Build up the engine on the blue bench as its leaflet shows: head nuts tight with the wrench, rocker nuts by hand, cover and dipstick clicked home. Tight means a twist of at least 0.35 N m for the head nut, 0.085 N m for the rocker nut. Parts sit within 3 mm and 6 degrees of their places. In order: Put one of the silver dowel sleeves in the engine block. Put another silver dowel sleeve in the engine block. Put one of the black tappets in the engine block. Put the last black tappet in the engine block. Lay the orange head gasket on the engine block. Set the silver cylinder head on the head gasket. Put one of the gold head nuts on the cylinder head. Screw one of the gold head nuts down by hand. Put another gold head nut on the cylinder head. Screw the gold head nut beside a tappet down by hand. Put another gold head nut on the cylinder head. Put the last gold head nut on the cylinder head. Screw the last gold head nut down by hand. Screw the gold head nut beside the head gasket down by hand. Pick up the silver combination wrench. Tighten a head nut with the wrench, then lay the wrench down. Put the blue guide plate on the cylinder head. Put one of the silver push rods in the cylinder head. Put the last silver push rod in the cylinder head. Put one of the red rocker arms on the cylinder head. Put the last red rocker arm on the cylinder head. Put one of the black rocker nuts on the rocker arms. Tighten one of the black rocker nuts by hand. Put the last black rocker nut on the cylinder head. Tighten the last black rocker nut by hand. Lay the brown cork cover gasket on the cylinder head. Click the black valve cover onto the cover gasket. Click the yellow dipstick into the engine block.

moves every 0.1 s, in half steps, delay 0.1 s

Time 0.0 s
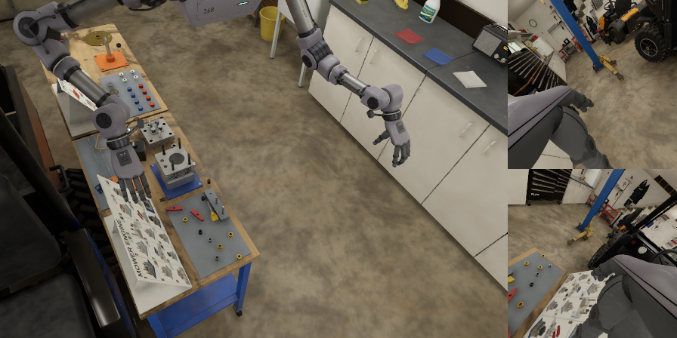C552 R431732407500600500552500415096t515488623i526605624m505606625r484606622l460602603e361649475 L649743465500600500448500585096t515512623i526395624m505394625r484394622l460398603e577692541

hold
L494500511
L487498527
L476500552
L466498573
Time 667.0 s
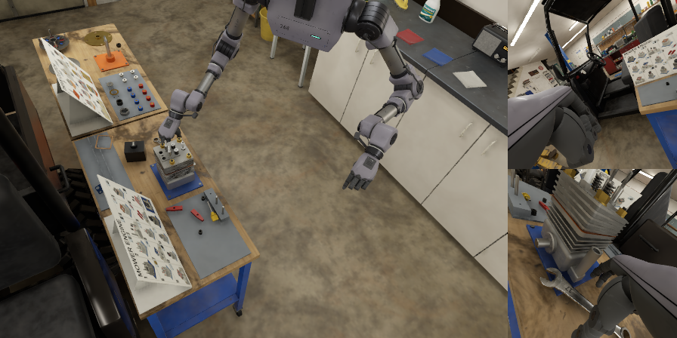C552 R434810515500600493453493412092t515492623i526603625m505594626r489540566l473537560e490730599 L606749427474594476546534582000t521456580i520453625m505456574r489460566l473463560e674712527

Rt500498500
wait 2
Rt500501500i500496501m500499500
R500502500500502500500t500504501i499491501m500495500
R502504502500504500500t500507501i499488501m500492500
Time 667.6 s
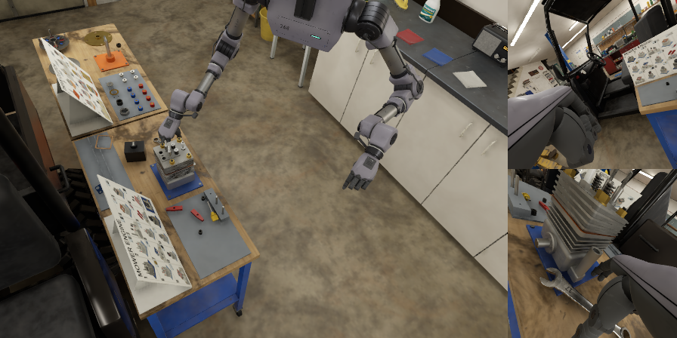C552 R434810515500600493453493412096t515488623i526604624m505606625r489540566l473537560e490730599 L606749427474594476546534582000t521456580i520453625m505456574r489460566l473463560e674712527

R502504502500504500500t500509501i499488500m500490500
R502504502500504500500t500511500i499489500m500489500
R500502500500506500500t500511500i499490500m500489500
R500502500500506500500t500511500i499490500m500489500
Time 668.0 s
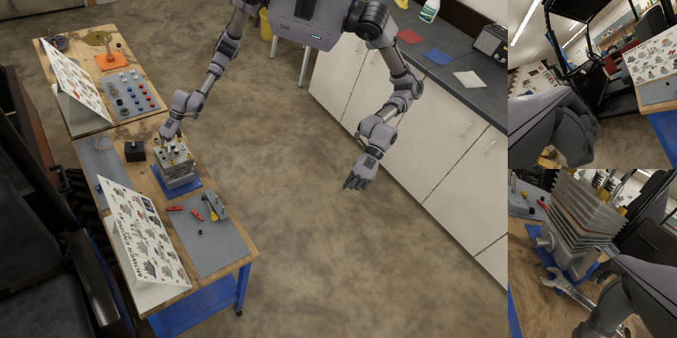C552 R434810515499600493451493413078t515498624i524589625m505595625r489540566l473537560e491731599 L606749427474594476546534582000t521456580i520453625m505456574r489460566l473463560e674712527

R500504502500504502500t500511500i499489500m500489500
R502504502500504502500t500511500i499489500m500489500
Rt500511500i499489500m500489500
R502502502500504500500t500510500i500496500m500489500
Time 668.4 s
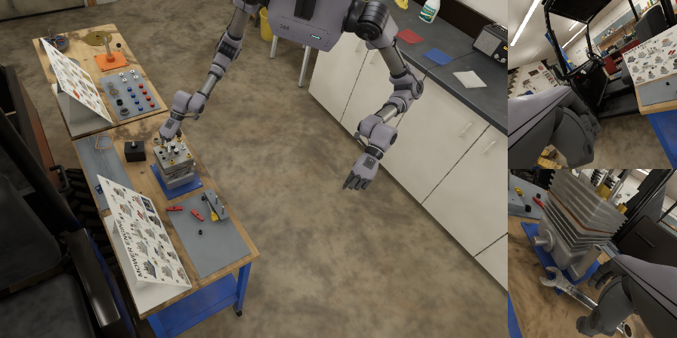C552 R435811516498600493448493415051t515512624i523576625m505581625r489540566l473537560e493731598 L606749427474594476546534582000t521456580i520453625m505456574r489460566l473463560e674712527

R500504502t500510500i500496500m500489500
R500508502t500508500i500497500m500495500
R500510500t500503500i500496500m500496500
R500510500i500501500m500499500
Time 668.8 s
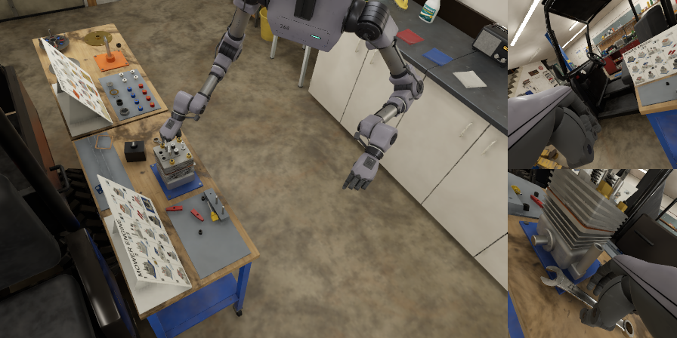C552 R435812516498600493446493416030t515524624i522569625m505568625r489540566l473537560e493732598 L606749427474594476546534582000t521456580i520453625m505456574r489460566l473463560e674712527

R500510498t500503499i500498500m500496499r500500499l500500499
R500510498t500501500i500499500m500499500r500500501l500501500
R498510500t500501500i500499500m500499500r500500501l500501500
R500506500t500505499i500498499m500498499r500500499l500500499
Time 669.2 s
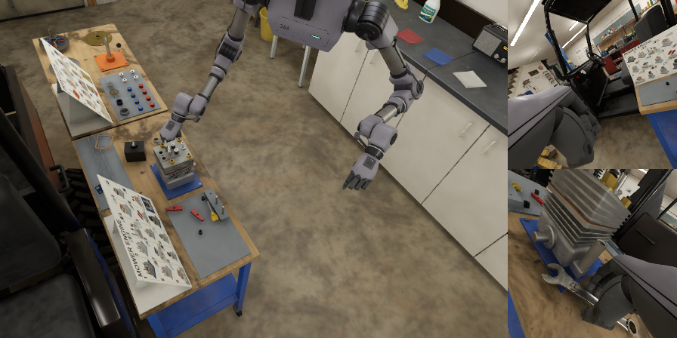C552 R435814516498600493446493416025t515526624i522567625m505566625r489540566l473538559e494732596 L606749427474594476546534582000t521456580i520453625m505456574r489460566l473463560e674712527

R500504500t500501500i500500501m500501500r500500499l500499500
R500504500i500500501
Rt500499501r500500501l500500501
R500504502
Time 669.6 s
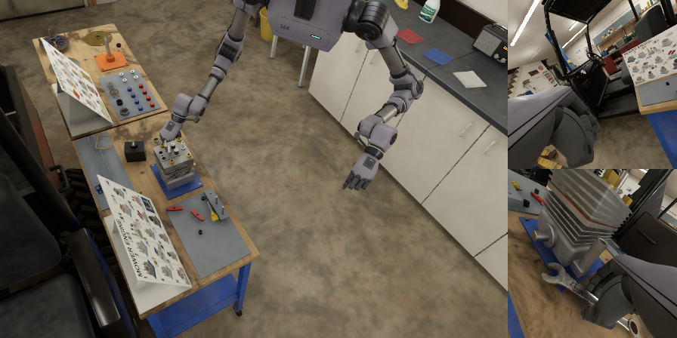C552 R435814515498600493446493416024t515527624i522567626m505567625r489540566l473537559e494732596 L606749427474594476546534582000t521456580i520453625m505456574r489460566l473463560e674712527

Ri500500499
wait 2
Rt500499500
Rt500502500i500499500m500499500
Rt500505500i500496500m500495500
hold
Rt500505500i500496500m500495500
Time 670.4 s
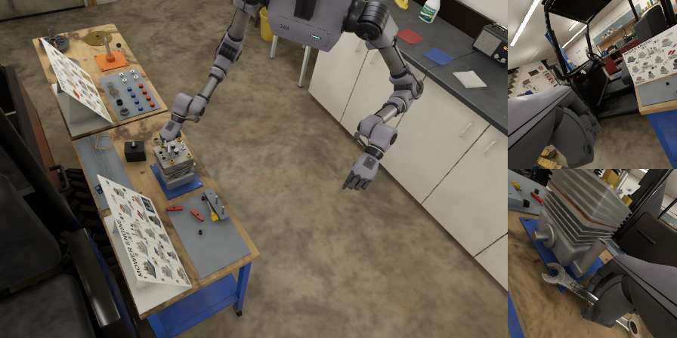C552 R435814516499600493446493416021t515528625i522564625m505564625r489540566l473538560e494732596 L606749427474594476546534582000t521456580i520453625m505456574r489460566l473463560e674712527

Rt500506499i500496500m500501500
R500504500500500500500t500506499i500496500
Rt500506499i500496500
R500504500t500504499i500499499m500497499
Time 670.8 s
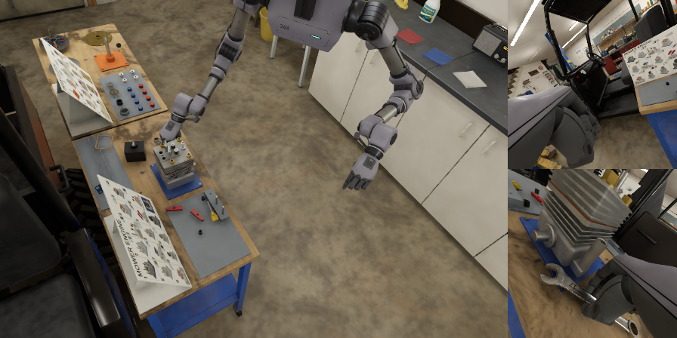C552 R435814516499600493446494416016t515531625i522561625m505564625r489540566l473538560e494732596 L606749427474594476546534582000t521456580i520453625m505456574r489460566l473463560e674712527

Rt501509498i500497499m500494499r500500498l500500498
Rt501514496i500495498m500492498r500500497
Ri500494498l500500497
Ri499493498r500500497
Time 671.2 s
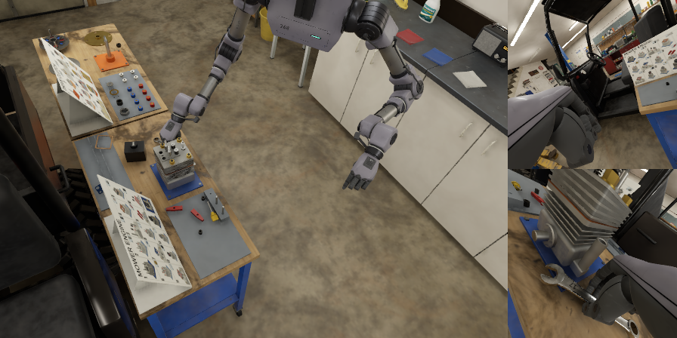C552 R435814516499600493446494416013t515532624i522561625m505561625r489540564l473538558e494732596 L606749427474594476546534582000t521456580i520453625m505456574r489460566l473463560e674712527

Rr500500497l500500498
Rl500500498
Rm500494498r500500497l500500498
Ri500496498m500495498l500500498
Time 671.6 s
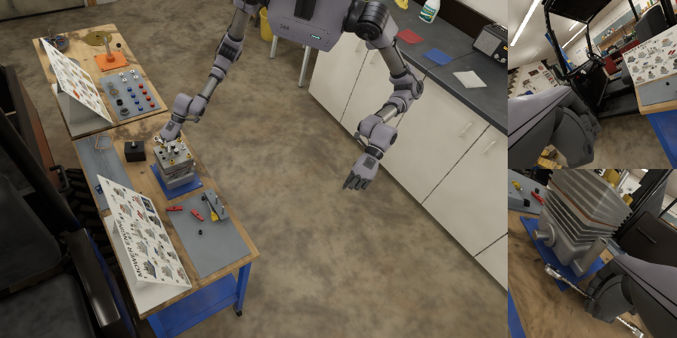C552 R435815516499600493446494416001t516540622i521556624m505557624r489540561l473538555e494732596 L606749427474594476546534582000t521456580i520453625m505456574r489460566l473463560e674712527

Ri500496499r500501497l500501498
R500498500t500503499r500501497l500501498
R500496500l500501498
R500492500m500498499r500501498l500501498
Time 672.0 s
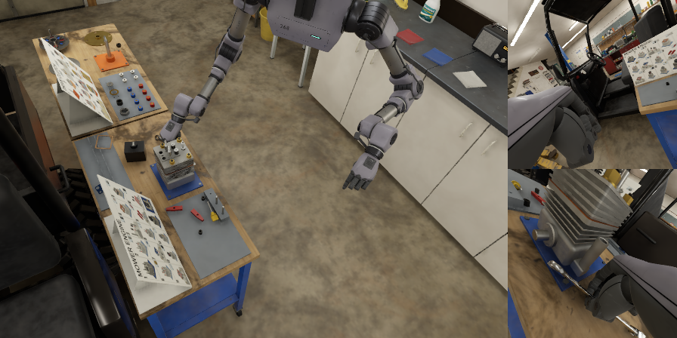C552 R435815516499600493446493416000t516541622i521554624m505555623r488541557l473539553e494732596 L606749427474594476546534582000t521456580i520453625m505456574r489460566l473463560e674712527

R498490500t500504499
R498490502r500502499l500501499
R500488502i500498499
R501488504i500497499m500497499
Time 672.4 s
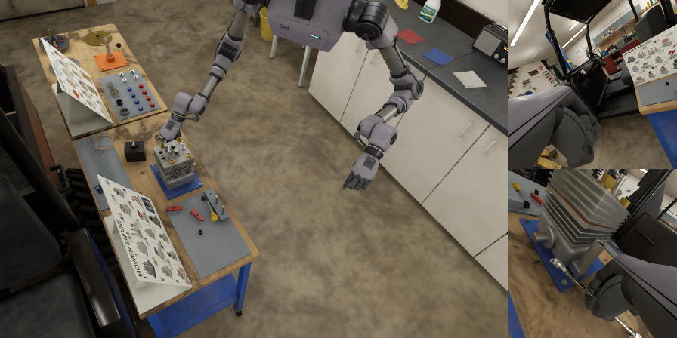C552 R435813516499600493446493416000t515542622i521554623m505554623r488543555l472540551e493732597 L606749427474594476546534582000t521456580i520453625m505456574r489460566l473463560e674712527

R499488504
R499490504i500499500
R499494504t501505498m500499500
Ri500499500
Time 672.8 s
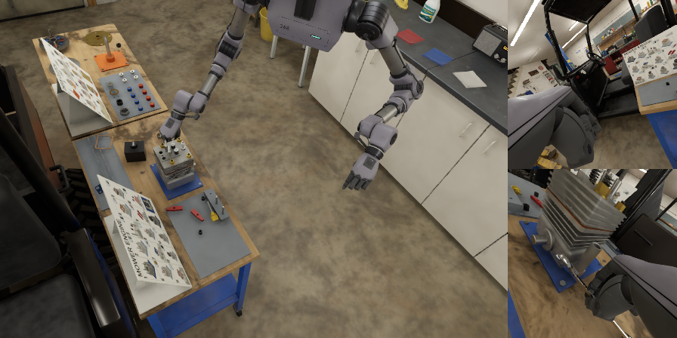C552 R435811517499600493446493416000t515543622i521553624m505553623r488543555l472540551e493731599 L606749427474594476546534582000t521456580i520453625m505456574r489460566l473463560e674712527

hold
R500498500t501505499
hold
hold
